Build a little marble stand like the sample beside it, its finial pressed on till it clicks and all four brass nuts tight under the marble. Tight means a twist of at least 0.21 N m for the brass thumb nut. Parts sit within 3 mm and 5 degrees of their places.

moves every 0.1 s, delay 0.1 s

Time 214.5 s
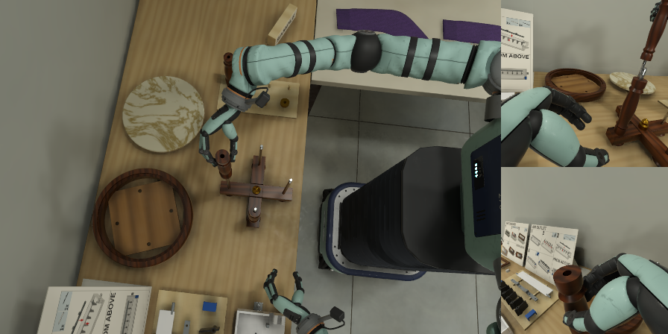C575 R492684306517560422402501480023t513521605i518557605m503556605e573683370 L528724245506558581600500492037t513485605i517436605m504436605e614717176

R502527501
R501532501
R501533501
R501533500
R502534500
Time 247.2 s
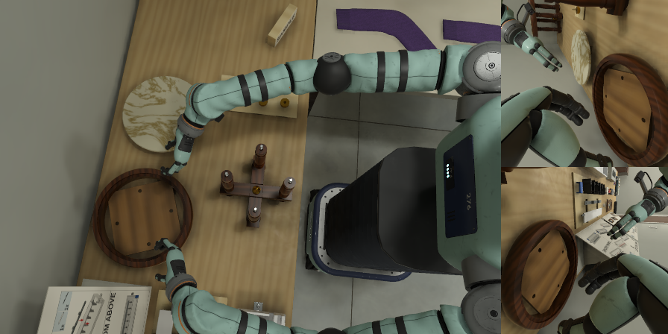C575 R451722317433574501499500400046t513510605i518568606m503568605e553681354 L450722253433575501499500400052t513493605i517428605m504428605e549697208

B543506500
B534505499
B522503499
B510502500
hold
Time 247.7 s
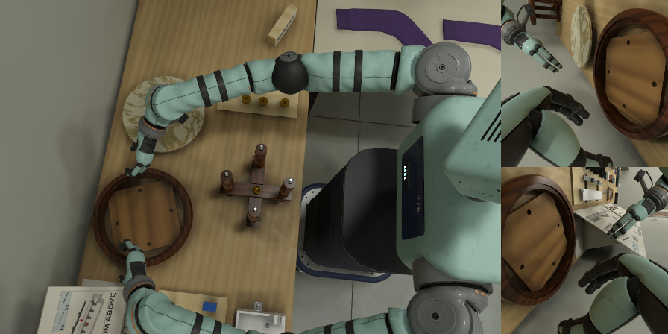C575 R432722316433575501499500400046t513510605i518568606m503568605e532681355 L431722252434575501499500400052t513493605i517428605m504428605e528697206

hold
hold
hold
hold
hold
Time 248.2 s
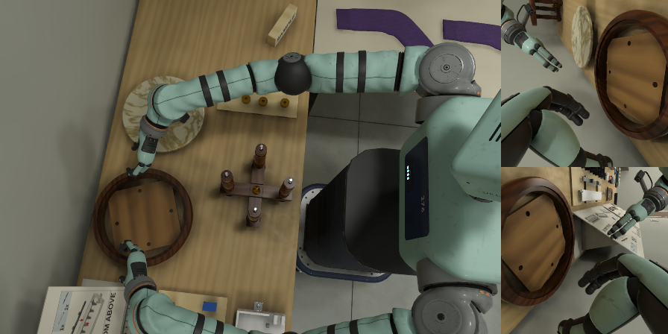C575 R433722316433574501499500400046t513510605i518568606m503568605e531681354 L432721252433574501499500400052t513493605i517428605m504428605e527697206

hold
hold
hold
R503499500 L501499501
R502505500e499509495 L501505501e498505503
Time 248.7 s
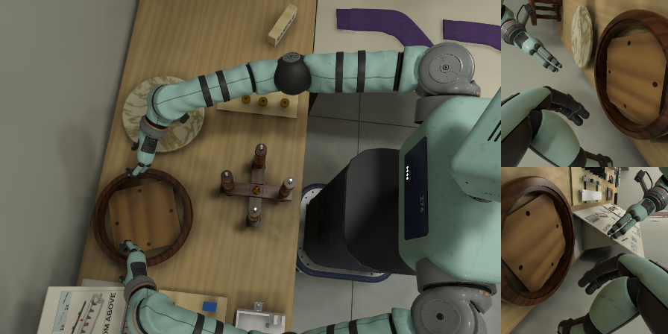C575 R433722316433574501499500400046t513510605i518568606m503568605e531681354 L432721252433574501499500400052t513493605i517428605m504428605e528697206

R502513500e498523498 L501513500e497515500
R502521500500500499500e498534501 L501521500500500499500e496523499
R501525501e497537502 L500525500e495527498
R501525501e497537504 L500524500e496527496
R502520501e497534506 L501520501e496525495
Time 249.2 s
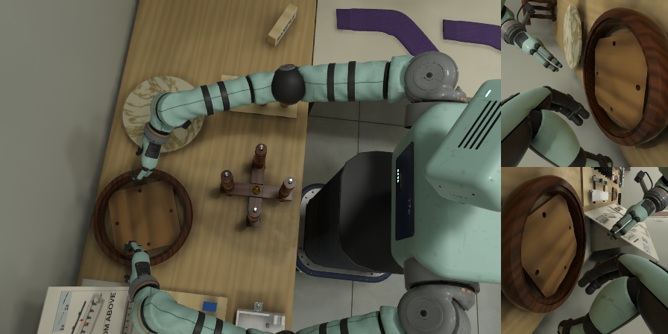C575 R433733316434575501499500400046t513510605i518568606m503568605e531695355 L432733252434575501499500400052t513493605i517428605m504428605e527707205

R503517501e497532506 L502517501e495524495
R503515500e496531505 L502516500e495523494
R502515500e496531505 L502515500e494522493
R502510500e495529507 L502510500500500501500e493521492
R502502500500500501500e495520506 Le494513493
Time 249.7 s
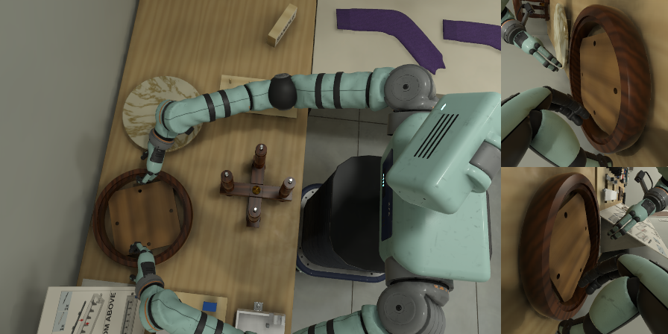C575 R433744316434575501499500400046t513510605i518568606m503568605e530714360 L432744252434575501499500400052t513493605i517428605m504428605e525721201

R502496500 L502496501
L502495500
hold
hold
R501501501t500499500m500501500 L501502501
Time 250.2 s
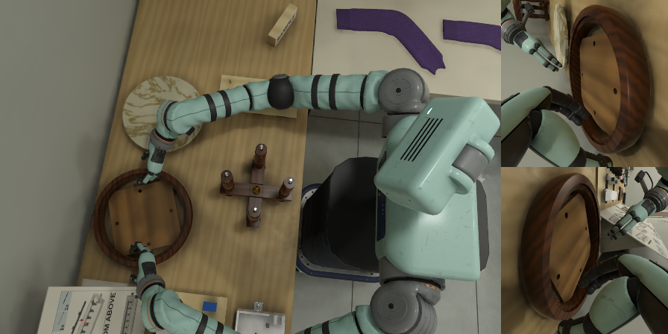C575 R433743316433574501499500400046t513510605i518568606m503568605e529719362 L432743252433574501499500400052t513493605i517428605m504428605e523724198

R502508501t500496500i500504500m500504500 L501509501
R503516501 L502516500
R503518501 L503517500
R503517501m500501500 L503517501
R503516501 L502517501
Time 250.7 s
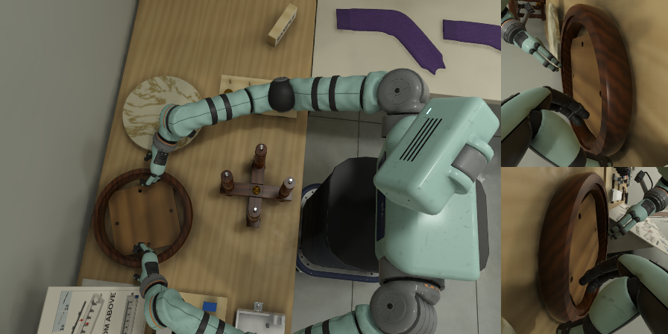C575 R434751316433574501499500400053t512507605i518572606m503572605e530722362 L433751252433575501499500400052t513493605i517428605m504428605e525726199

R502515501 L501515501
R502509501 L501508500
hold
hold
R501499500
Ri500500499
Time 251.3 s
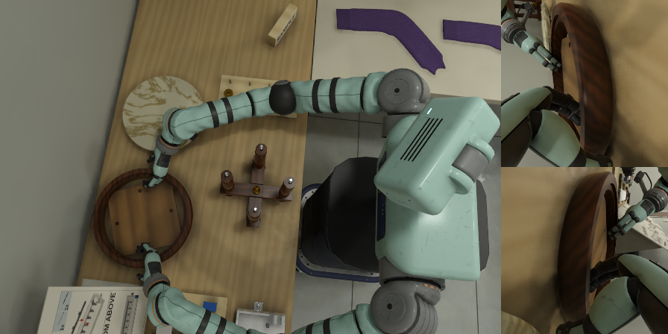C575 R434756316433574501499500400053t512506605i517572606m503572605e531724360 L433756252433575501499500400052t513493605i517428605m504428605e526729200

hold
Li501500500
Ri501499500 L501499500
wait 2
Rt500504499i500493500m500494500 Lt500494500i500506500m500506500
Rt500510499i500488500m500489500 Lt500488500i500512500m500511500
Rt500511500i500487500m500488500 Lt500488500i500512500m500512500
Rt500511500i500488500m500488500 Lt500489500i500512500m500512500
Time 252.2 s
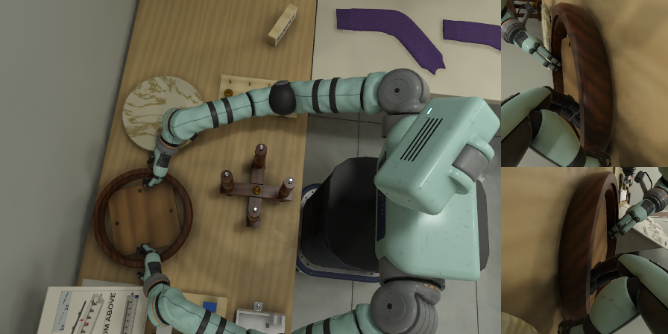C575 R434756316433574501499500400040t513512604i518564605m503565605e531724360 L433756252433575501499500400039t513487605i517435605m504436605e526729200

Rt500510500i500489500m500488500 Lt500490500i500512500m500512500
Rt500510500i500491500m500493500 L501498501t500490500i500510500m500505500
Rt500505500i500499500m500499499 Lt500496500i500501500m500501500
Rt501506498i500494498m500497498 Lt500494498i500506498m500504498
Rt503521491i499484493m500491495 Lt502478491i499517494m500511496
Rt505534481i499474487m501485493 Lt505464481i499527488m500516493
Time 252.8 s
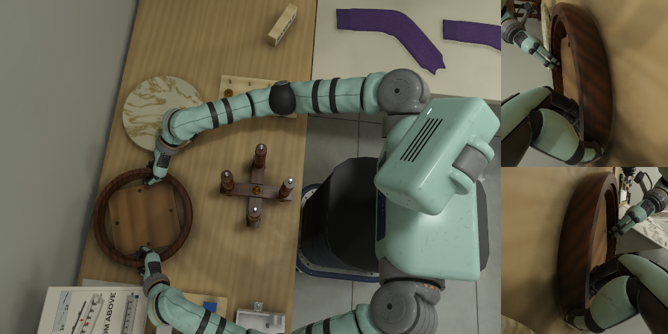C575 R434756316433574501499500400020t513524604i518556605m503557605e531724360 L432756252433575501499500400019t513476605i518445606m504445606e526729200

R502492501t505534481i499473487m501484493 L501492500t505461477i499529485m501516492
R502481501t505536480i499472486m501483493 L502482500t505461477i499529485m501517492
R503468502 L503468500i499530485
R505457502 L504456500
R505450502 L505450500t505462478
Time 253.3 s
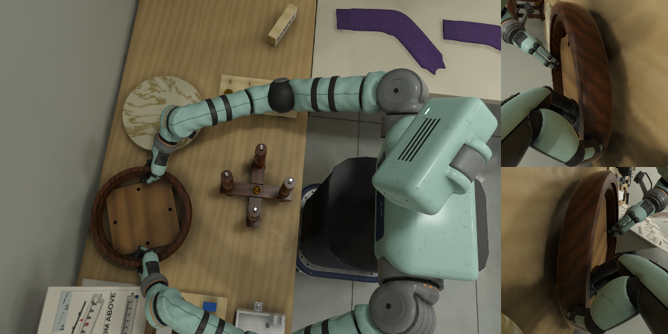C575 R434750316433575501499500400017t513526603i518554605m504556605e530722362 L432750252434575501499500400016t514474604i518446605m504446605e525727198

R505448502 L505448500t504463479i498529485
R505447502 L504448500t504465481i499528487m500516493
R505447502 L504448500t503466482i498527487
R505448502 L505448500t503467483i498526488
R507448502 L507447501t503468484m500515493
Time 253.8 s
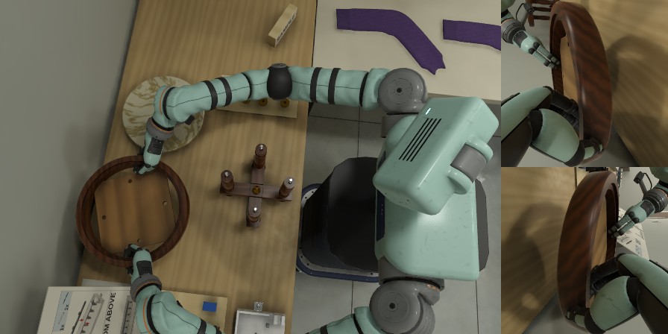C575 R436723317433574501499500400017t513526603i518554605m504556605e527711367 L434723252433575501499500400016t514474604i518445606m504446606e520714195

R514451504500502500500 L511451503500502501500t503469484
R525456507500504500500 L517456505500504500500t503469485i497525489
R535466509500505500500 L523466508500505500500m501514494
R543479511500506500500 L528478510500506500500
R548489512500507500500 L531488511500507500500
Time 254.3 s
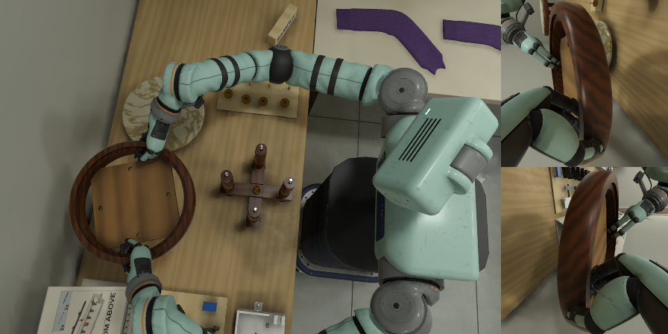C575 R446700319433574504494500400017t513526603i518554605m504556605e527702375 L441700255433575504494500400016t514475604i520446606m502446606e517702192

R549494512500508500500 L532495512500508500500
R545497511500508499500 L529497511500508500500
R539498509500506499500 L524498509500507500500
R527498506500504499500 L517498506500504500500
R512498504 Lt501470486
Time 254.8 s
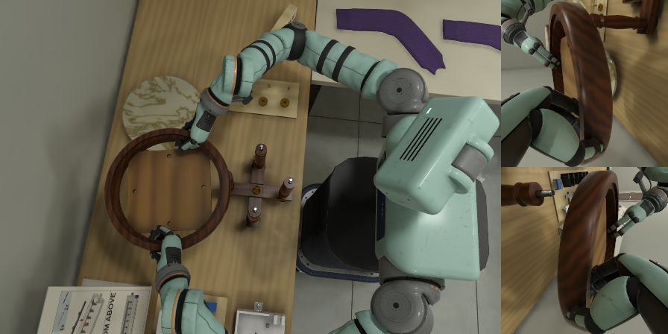C575 R470697324434574513480500402017t513526603i518554605m504556605e537703391 L457698262434574513480500402016t514475604i520446606m503446606e520702188

hold
R501498501 L501498499
hold
R503494501 L502494499
R504486501500501501500e504482504 L503486499e502486499
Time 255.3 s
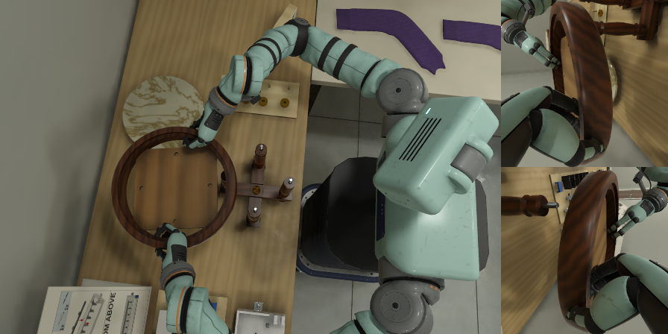C575 R473698325435575514479500402017t513526603i518554605m504556605e538702393 L458698262435574514479500402017t514475604i520446606m503446606e520702188

R504478501e509467506 L503478499500500501500e506473498
R504472501500500501500e511460504 L504472498e507468500
R504469501e510460502 L504470498e506467502
R502473501e508465500 L502473499e505470503
R500479501e507472499 L500479499e505475504
